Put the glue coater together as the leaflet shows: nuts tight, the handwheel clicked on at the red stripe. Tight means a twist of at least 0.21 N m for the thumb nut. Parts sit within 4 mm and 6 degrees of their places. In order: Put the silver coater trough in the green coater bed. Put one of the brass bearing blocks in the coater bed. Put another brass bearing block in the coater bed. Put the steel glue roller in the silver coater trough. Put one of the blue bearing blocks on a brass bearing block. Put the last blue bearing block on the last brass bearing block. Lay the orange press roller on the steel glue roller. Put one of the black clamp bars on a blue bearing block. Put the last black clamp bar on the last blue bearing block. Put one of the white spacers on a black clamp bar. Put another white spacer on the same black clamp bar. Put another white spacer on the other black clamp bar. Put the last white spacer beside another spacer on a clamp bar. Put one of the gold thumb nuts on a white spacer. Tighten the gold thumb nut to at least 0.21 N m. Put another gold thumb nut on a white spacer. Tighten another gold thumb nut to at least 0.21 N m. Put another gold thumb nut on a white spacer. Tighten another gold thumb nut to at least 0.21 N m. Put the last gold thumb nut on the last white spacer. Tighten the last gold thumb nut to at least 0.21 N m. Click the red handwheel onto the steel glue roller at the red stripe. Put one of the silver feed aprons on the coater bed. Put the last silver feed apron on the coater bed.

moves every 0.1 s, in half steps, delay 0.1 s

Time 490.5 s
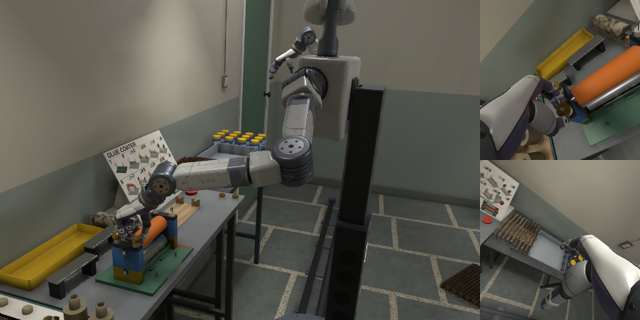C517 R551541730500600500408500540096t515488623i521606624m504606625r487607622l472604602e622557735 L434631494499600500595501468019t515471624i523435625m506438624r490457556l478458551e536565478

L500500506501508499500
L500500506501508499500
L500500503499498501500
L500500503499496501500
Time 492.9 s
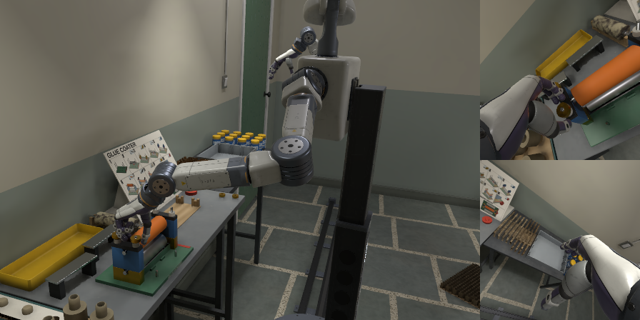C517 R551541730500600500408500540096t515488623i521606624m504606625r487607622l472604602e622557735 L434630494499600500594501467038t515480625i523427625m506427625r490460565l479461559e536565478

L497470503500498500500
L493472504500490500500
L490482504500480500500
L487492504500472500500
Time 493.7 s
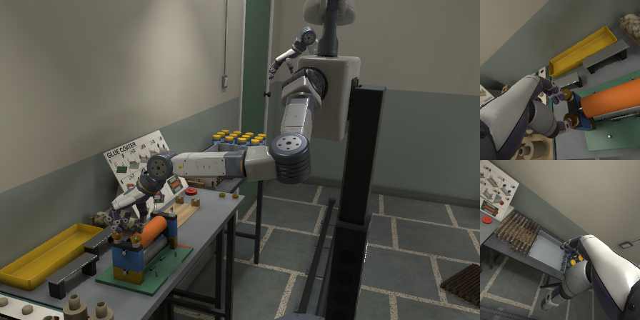C517 R551541730500600500408500540096t515488623i521606624m504606625r487607622l472604602e622557735 L429624496500600500600500498038t515480625i523427625m506427625r490459566l479461559e533565478

L483500505500466500500
L483500505500466500500
L484502507500466500500
L483500508500466500500
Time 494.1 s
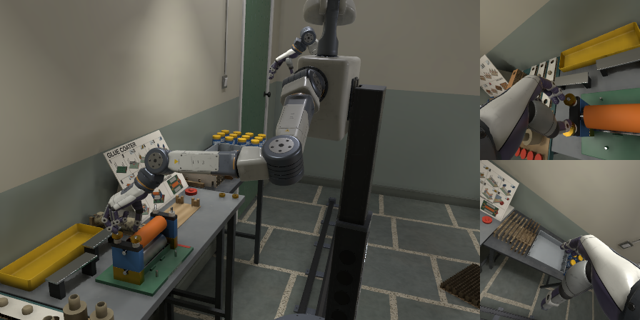C517 R551541730500600500408500540096t515488623i521606624m504606625r487607622l472604602e622557734 L426624497500600500597500523038t515480625i523427625m506427625r490459566l479461559e529567480

L482500507500466500500
L483500505500466500500
L484500504500466500500
L486500505500468500500e472512517
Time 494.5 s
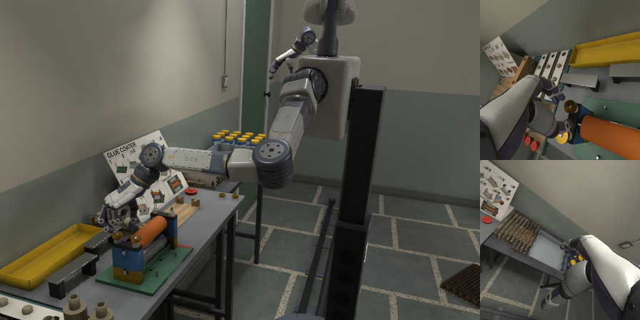C517 R551541730500600500408500540096t515488623i521606624m504606625r487607622l472604602e622557734 L422624499500600500589500546038t515480625i523427625m506427625r490459566l479461559e523571484

L489502506500474500500
L491504503499480499500
L494510503500488500500
L496512501
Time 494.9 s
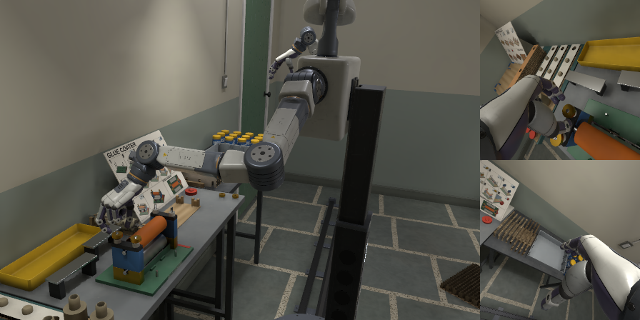C517 R551541730500600500408500540096t515488623i521606624m504606625r487607622l472604602e622557734 L420625499500600500580500560038t515480625i523427625m506427625r490459566l479461559e519573487

L497510500
hold
hold
hold
L500506500
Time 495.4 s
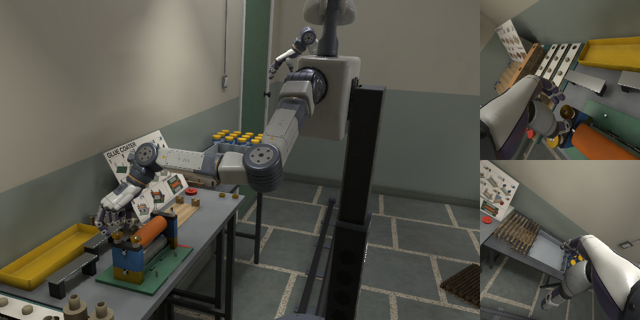C517 R551541730500600500408500540096t515488623i521606624m504606625r487607622l472604602e622557734 L419626499500600500580500560038t515480625i523427625m506427625r490459566l479461559e519574487

L501512499
L501516499
L500514500
L500510500
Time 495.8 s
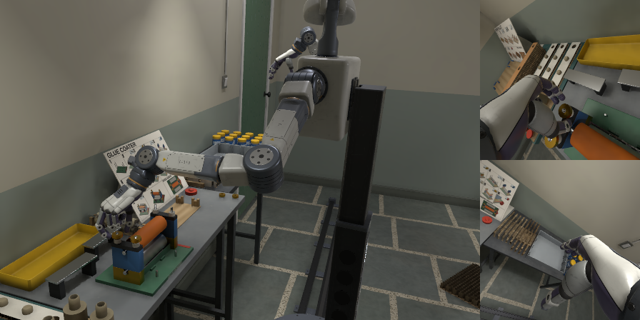C517 R551541730500600500408500540096t515488623i521606624m504606625r487607622l472604602e622557734 L420629499500600500580500560038t515480625i523427625m506427625r490459566l479461559e519575488

L501508501
L501508501
L500506500
hold
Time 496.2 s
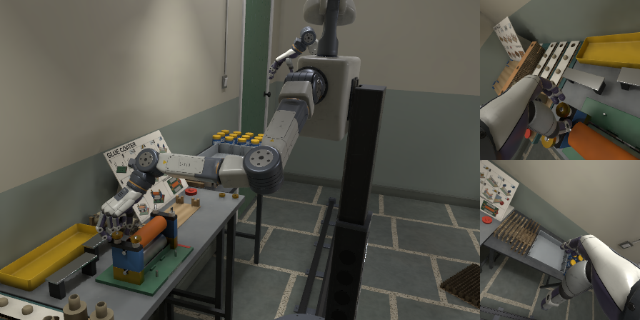C517 R551541730500600500408500540096t515488623i521606624m504606625r487607622l472604602e622557734 L420631499500600500580500560038t515480625i523427625m506427625r490459566l479461559e519576488

hold
hold
Lt500487500i500511501m500511501
hold
Lt500489500i500511500m500512500
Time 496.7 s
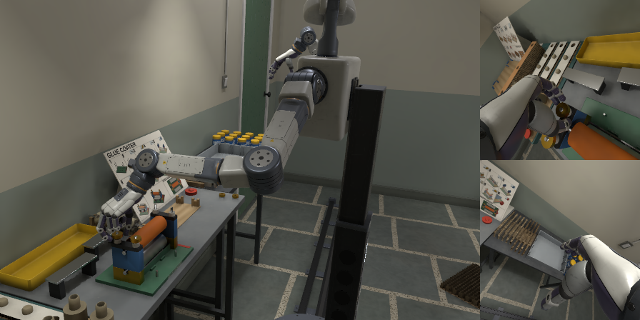C517 R551541730500600500408500540096t515488623i521606624m504606625r487607622l472604602e622557734 L420631499500600500580500560024t515473625i524434626m506434626r490459566l479461559e519576488

Lt501492497i500502498m500502498
Lt502479492i499507496m499507495r500500497l500499498
Lt503471488i498511495m499511493l501500497
Lt503470488i498513496m499513494r500500497l501500497
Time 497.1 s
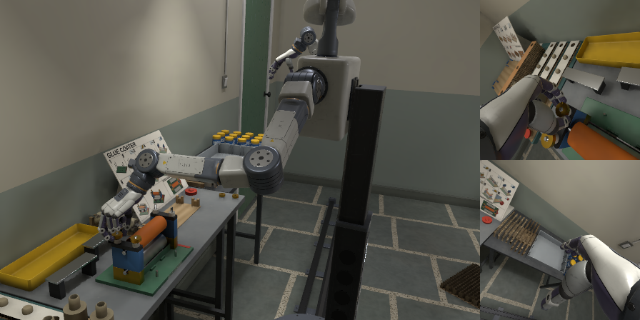C517 R551541730500600500408500540096t515488623i521606624m504606625r487607622l472604602e622557734 L420631500500600500580500559021t515471624i524435625m506434625r490459563l479461557e519576488

Lt503470488i498513496m500514494r500500497l501499498
Lt503470487l500500498
Lr500500497l500500498
Ll500500498
Li497513495r500499497l500499498
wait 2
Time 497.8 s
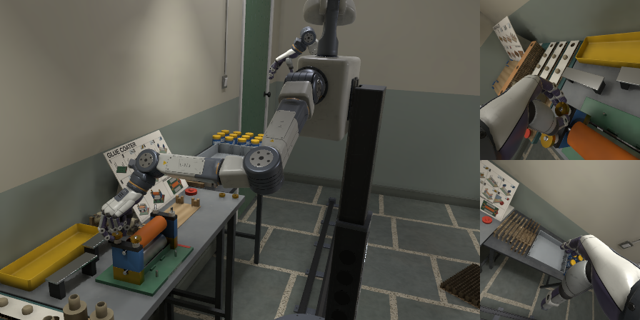C517 R551541730500600500408500540096t515488623i521606624m504606625r487607622l472604602e622557734 L420631500500600500580500559020t515470624i523436625m507434625r490459558l479460553e519576488

L499498499500506500500r500499498l500499498
L499498499500512500500
L499498499500516500500
L496498499500516500500
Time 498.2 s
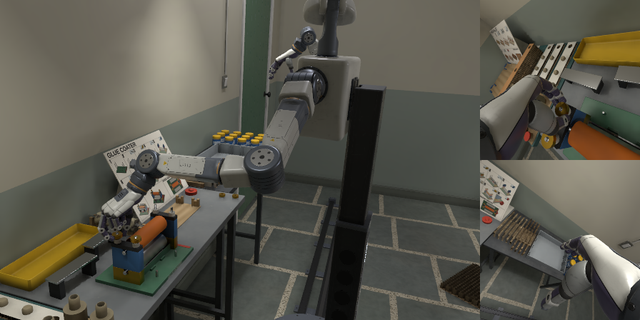C517 R551541730500600500408500540096t515488623i521606624m504606625r487607622l472604602e622557735 L420631500500600500585500553020t516470624i523435625m507434625r490458556l478459551e520575487

L496498499500516500500
L497496500500516500500
L497496500500518500500
L497498500500518500500
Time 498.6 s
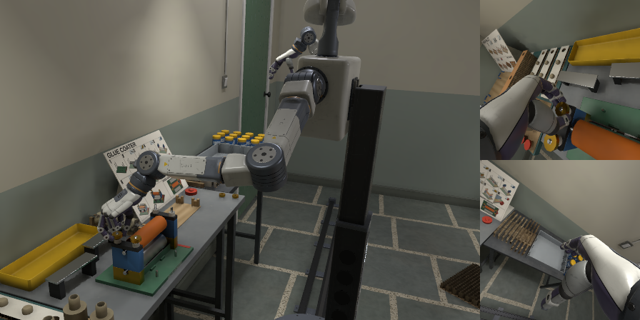C517 R551541730500600500408500540096t515488623i521606624m504606625r487607622l472604602e622557734 L420631499501600500590499543020t518470624i523435624m506436624r490458556l478459551e521572486

L497496500501518501500t498470488m499512495r500499499l500499500
L497496500501516501500
L497498500500512500500
L496498501500510500500t496470487
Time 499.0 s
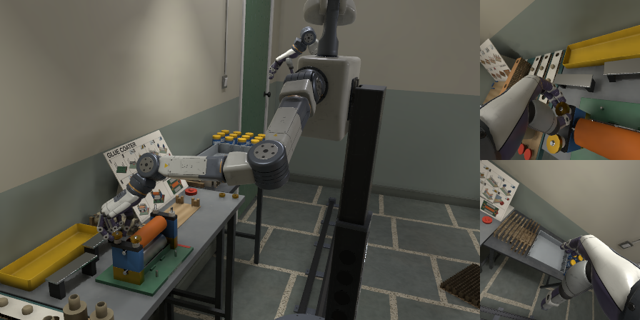C517 R551541730500600500408500540096t515488623i521606624m504606625r487607622l472604602e622557734 L420631499501600500594499534019t519470624i522435625m505436624r490457556l478458551e522570484

L496498501499508501500
L497496500501506501500
L497498500501506501500t494470487
L496498501500508500500
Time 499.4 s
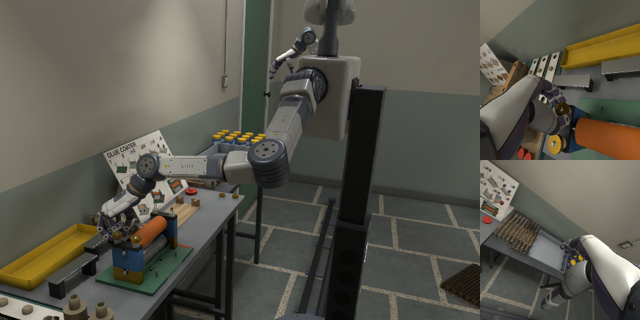C517 R551541730500600500408500540096t515488623i521606624m504606625r487607622l472604602e622557734 L420631499500600501595500530019t519470624i522435624m505436624r490457556l478458551e522570484

hold
L497498500500506500500t493470487i500514496
L497498500500508500500
L497496500500508500500t492470487m501511495
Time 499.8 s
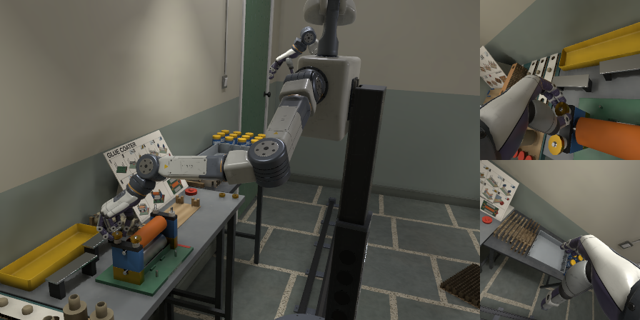C517 R551541730500600500408500540096t515488623i521606624m504606625r487607622l472604602e622557734 L420631499501600500597499526019t519470624i524435625m505436624r490457556l478458551e522569483

L497496500501508501500
L500500500500498500500t491470487i498513496
hold
hold
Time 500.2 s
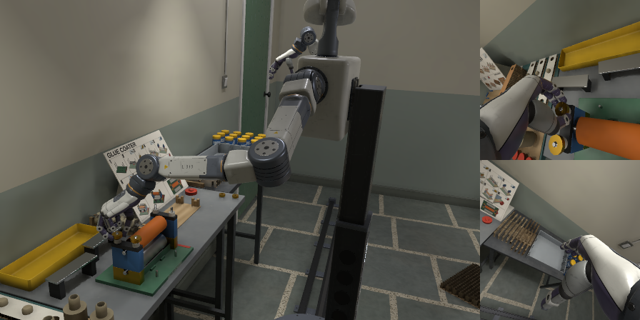C517 R551541730500600500408500540096t515488623i521606624m504606625r487607622l472604602e622557734 L420631500501600500596499527019t518470624i525435625m506435624r490457556l478458551e522569483

Lt491471487
hold
L499500499t496481494i498508498m500508497
Lt498495499i500502500m500502500
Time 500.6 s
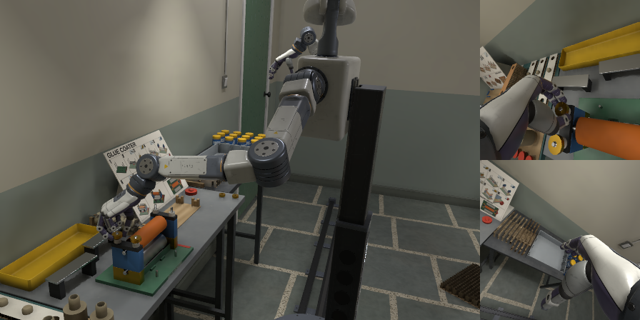C517 R551541730500600500408500540096t515488623i521606624m504606625r487607622l472604602e622557734 L420631500501600500596499527020t518471624i524435625m505435625r490457556l478458551e522569483

Lt500501500i500499500m500499500
Lt500503500i500497500m500496500
L500502500500502500500t499507500i500493500m500493500r500500501l500500501
Lt497512500i500489500m501488500r500501504l500502503
Lt496511500i500492500m501493500r500503505l501502505
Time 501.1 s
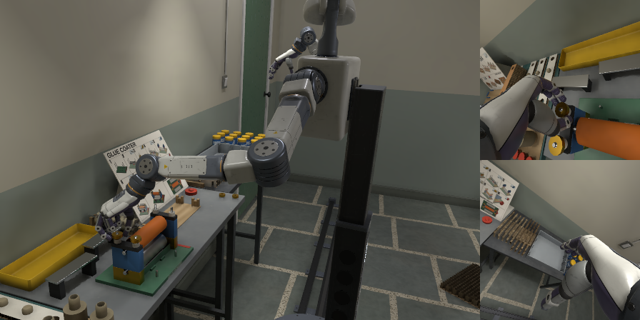C517 R551541730500600500408500540096t515488623i521606624m504606625r487607622l472604602e622557734 L420631499501600500597499526035t518478624i524428625m505427625r490458557l478458552e522569483

Lt497505500r500502506l500501503
Lr500500504l501502503
Lt500499500i499500500r500500504l501502503
Lt500499500r500500502l501501504
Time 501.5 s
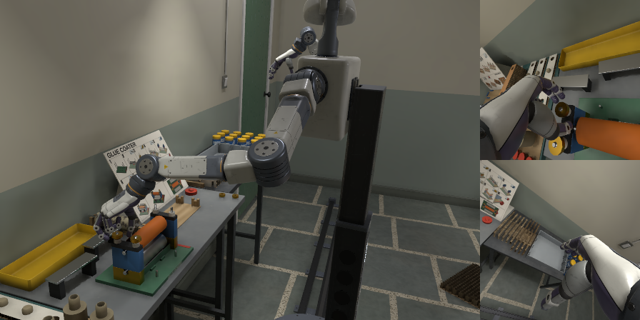C517 R551541730500600500408500540096t515488623i521606624m504606625r487607622l472604602e622557734 L420631499501600500597499526044t515483624i524424625m506424625r490459563l479461557e522569483

Lr500500502
L500496500r500500502
L500484500
L500470503
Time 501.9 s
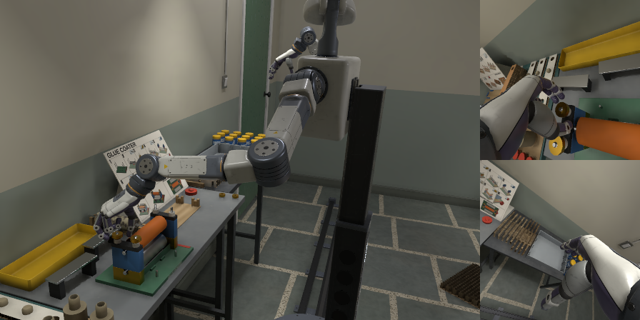C517 R551541730500600500408500540096t515488623i521606624m504606625r487607622l472604602e622557734 L420630500501600500597499526044t515483624i523424625m506424625r490460566l479461559e522568483

L506458509
L514458520
L524470544500502500500
L533486568500504500500
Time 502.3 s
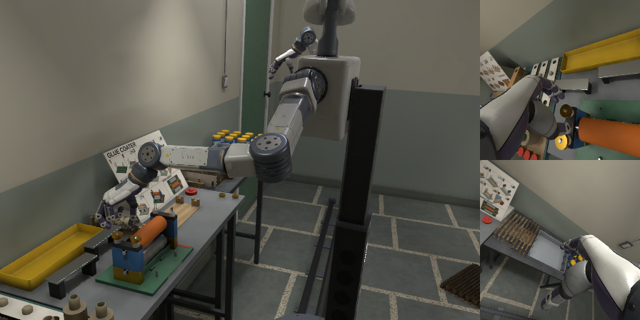C517 R551541730500600500408500540096t515488623i521606624m504606625r487607622l472604602e622557734 L422622504500600500597500525044t515483624i523424625m506424625r490460566l479461559e524565481

L541498585501506499500
L544500591501506499500e504512504
L546502595500506500500
L544500594500506500500
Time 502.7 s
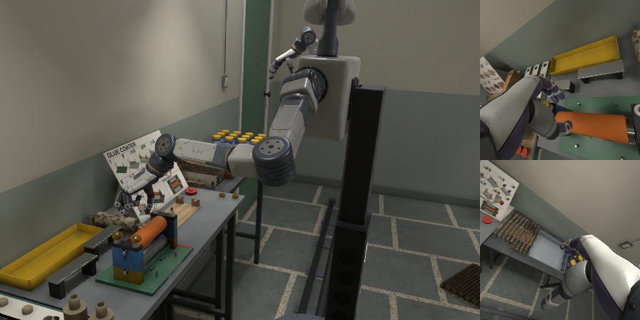C517 R551541730500600500408500540096t515488623i521606624m504606625r487607622l472604602e622557735 L432622523500600500598500521044t515483624i523424625m506424625r490460566l479461559e525568482

L543500592
L546502592501504499500
L546500592500506500500
L546500592500506500500
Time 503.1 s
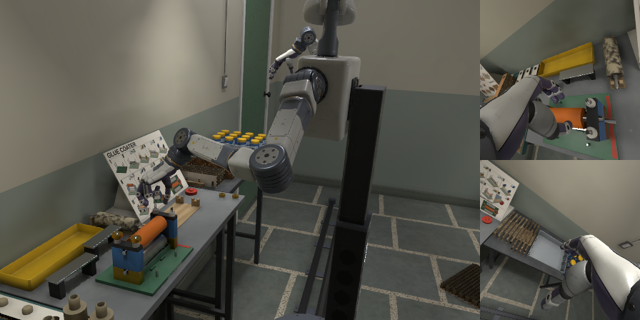C517 R551541730500600500408500540096t515488623i521606624m504606625r487607622l472604602e622557735 L441622543500600500598500518044t515483624i523424625m506424625r490460566l479461559e523575486

L546500592501506499500
L546502592501506499500
L546506595500506500500e480550551
L544508597500506500500e480552559
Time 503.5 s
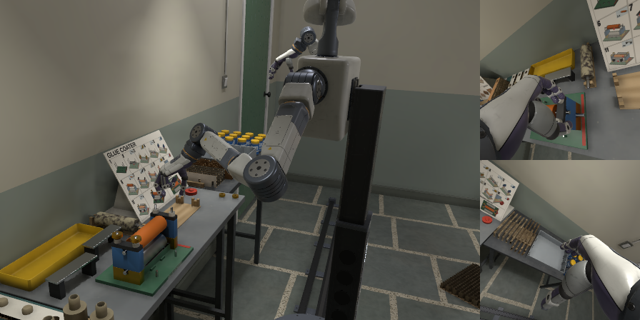C517 R551541730500600500408500540096t515488623i521606624m504606625r487607622l472604602e622557735 L451622562500600500599500514044t515483624i523424625m506424625r490460566l479461559e520586496

L546512595e485554565
L547516594501504499500
L548518592500506500500
L547518594500506500500
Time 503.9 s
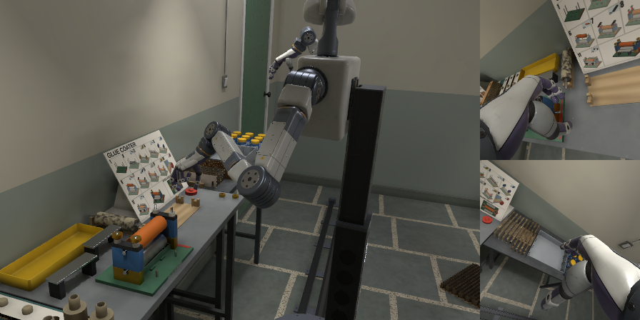C517 R551541730500600500408500540096t515488623i521606624m504606625r487607622l472604602e622557734 L461625582500600500599500510044t515483624i523424625m506424625r490460566l479461559e518597510

L547518594500506500500
L547518594501506499500
L547516594501506499500e496534579
L547516594500504500500e496530582
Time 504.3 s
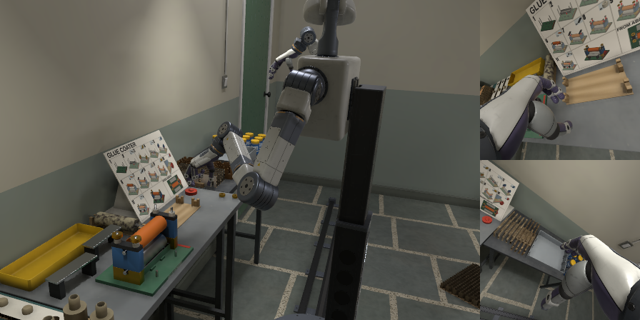C517 R551541730500600500408500540096t515488623i521606624m504606625r487607622l472604602e622557735 L471629602501600500600499506044t515483624i523424625m506424625r490460566l479461559e518606527

L546516592500504500500e502526582
L546518592500506500500
L547520591500506500500
L548520590500506500500
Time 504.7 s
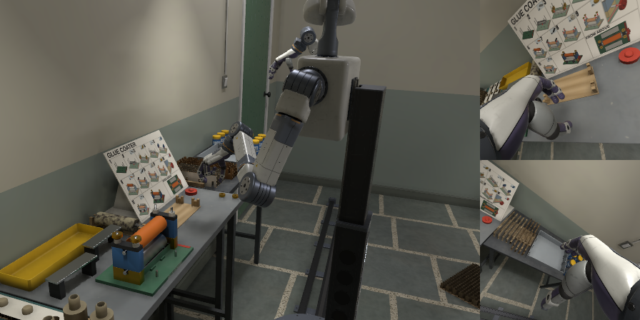C517 R551541730500600500408500540096t515488623i521606624m504606625r487607622l472604602e622557735 L481632621500600500600500503044t515483624i523424625m506424625r490460566l479461559e519611544

L546520592501506499500e513510577
L544520594501506499500e512506578
L543520592500504500500e515502578
L547522591500504500500e520500578
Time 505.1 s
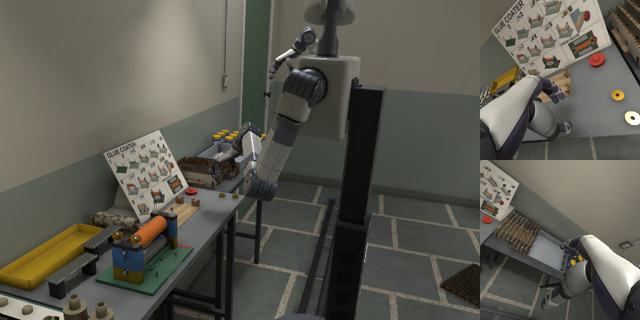C517 R551541730500600500408500540096t515488623i521606624m504606625r487607622l472604602e622557735 L490637641501600500600499499044t515483624i523424625m506424625r490460566l479461559e522613561

L547530588501506501500e523498570
L543542581501506501500e506492558
L532552561e483486539
L519558540501502499500e471484525
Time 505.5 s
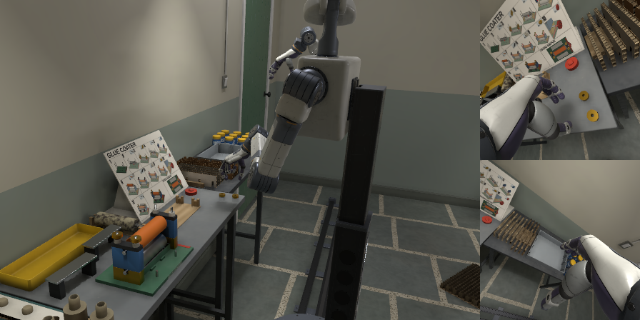C517 R551541731500600500408500540096t515488623i521606624m504606625r487607622l472604602e622557734 L499645658500600500600500496044t515483624i523424625m506424625r490460566l479461559e523611574

L510556524e474488514
L503550514e479490510
L501538507e484492507
L500524506e489494503
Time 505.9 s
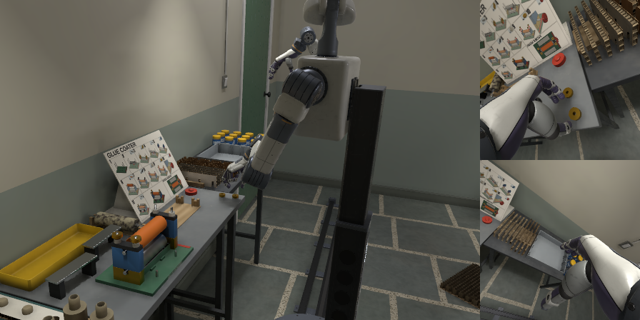C517 R551541730500600500408500540096t515488623i521606624m504606625r487607622l472604602e622557734 L500655662500600500600500495044t515483624i523424625m506424625r490460566l479461559e519608577

L500512503e493498501
hold
hold
Lm500500501
Lt500501501i500498501m500501500
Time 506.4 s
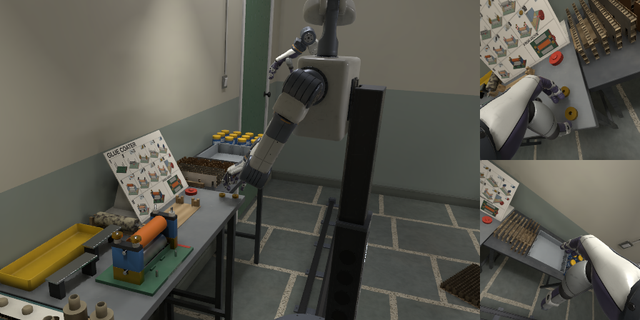C517 R551541730500600500408500540096t515488623i521606624m504606625r487607622l472604602e622557735 L500657662500600500600500495044t515483624i523424625m506424625r490460566l479461559e518608577

Lt500509501i498489502m499514492
Lt499519501i495483501m499525476
Lt500524499i495477498m500528459
Lt500520497i494482497m500517460
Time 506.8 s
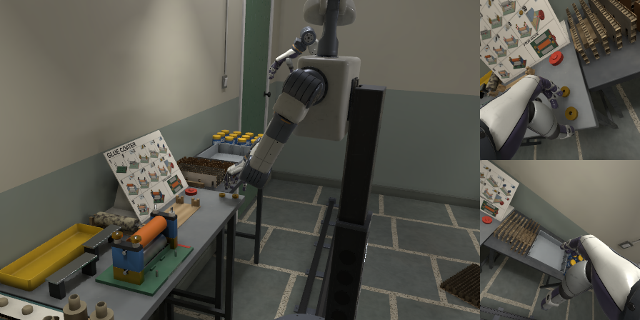C517 R551541730500600500408500540096t515488623i521606624m504606625r487607622l472604602e622557735 L500657662500600500600500495058t515501626i519406626m505450600r490460566l479461559e518608577

Li496489497m501506476
hold
Lm500500497
Lt500501500
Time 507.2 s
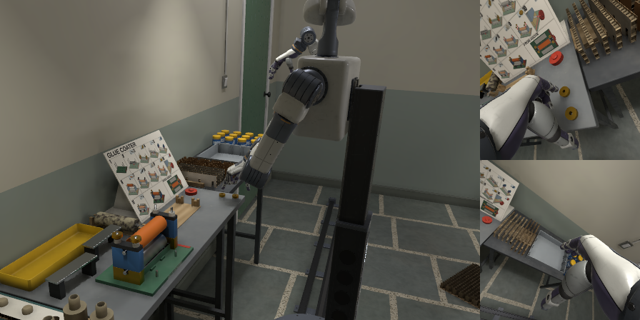C517 R551541730500600500408500540096t515488623i521606624m504606625r487607622l472604602e622557735 L500657662500600500600500495069t515512623i516399625m506456575r490460566l479461559e518608577

hold
hold
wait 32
L501504501500498500500t500485501i499510500
L501508501t500483501i499511500e491494506
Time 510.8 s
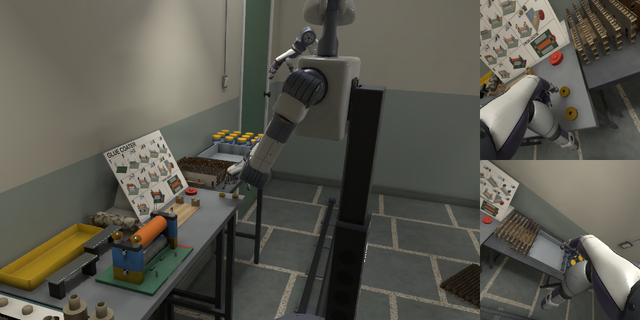C517 R551541730500600500408500540096t515488623i521606624m504606625r487607622l472604602e622557735 L500657662500600500600500496065t515509624i515400626m506456574r490460566l479461559e518608577

L501510501500498500500t500486501i500510500e486492505
L500510500t500488500i500510500e486492503
L500514500t500486500i500511500e489494503
L499516499t500488500i500511500e489494503
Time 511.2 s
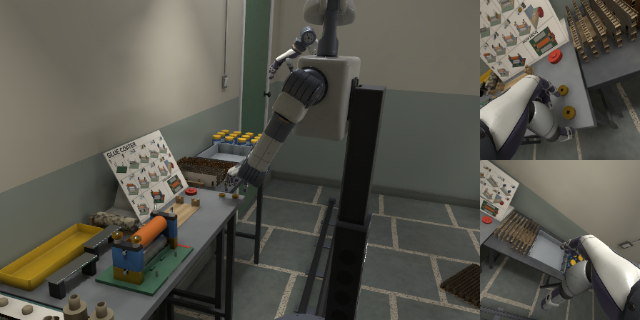C517 R551541730500600500408500540096t515488623i521606624m504606625r487607622l472604602e622557734 L501660662500600501600500497037t515489625i515417626m506456574r490460566l479461559e516607578

L501518499t500496500i500504500e489494503
L500516500t500498500i500504500e489494503
L500516500t500500499i500503500e490494504
L501514499t501490498i501513498m500500498r500500498l500500499e491494503
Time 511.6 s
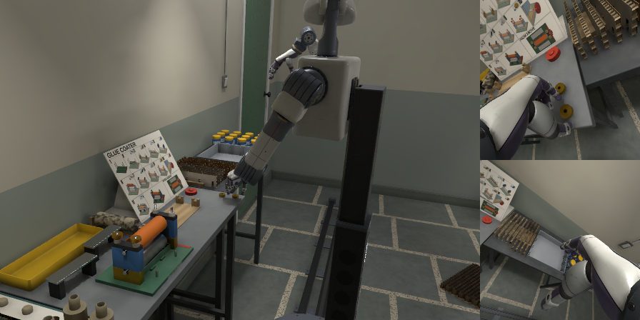C517 R551541730500600500408500540096t515488623i521606624m504606625r487607622l472604602e622557734 L501663662500600500600500497028t515483624i515423626m506456574r490460566l479461559e513605579

L503512500t500496499i500506499m501500500r500500499l500499500e490494504
L501510501t500501501i500498500m500500501r499500500l500500501e489494506
L500508503r500500501l500500501e489492506
L500506500e490492504
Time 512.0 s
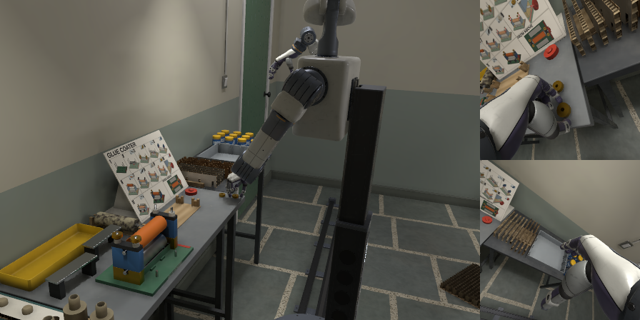C517 R551541730500600500408500540096t515488623i521606624m504606625r487607622l472604602e622557735 L501666662500600500600500497025t515481624i515425625m506456574r490460566l479461560e511604580

Le489492503
L499502499
hold
hold
